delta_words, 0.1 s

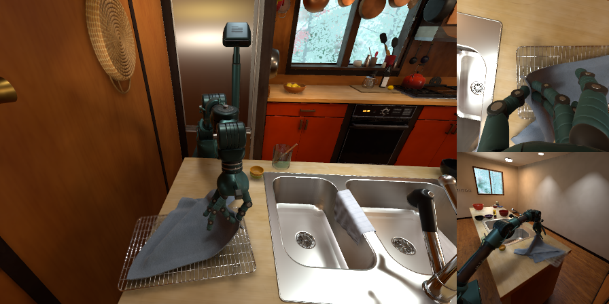R 19 488 429, 5 96 -28, -99 0 -16, 2, tips 0 -15 145, 35 78 145, 12 5 148, -12 5 147, -35 84 143. Camera 1552, 0 52 85, 100 0 0

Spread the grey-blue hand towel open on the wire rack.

R right 13 down 32 near 12 tipaway 1 cw 1 tipright 1 close 2t500515494i500500500m500487494r500489495l500504497
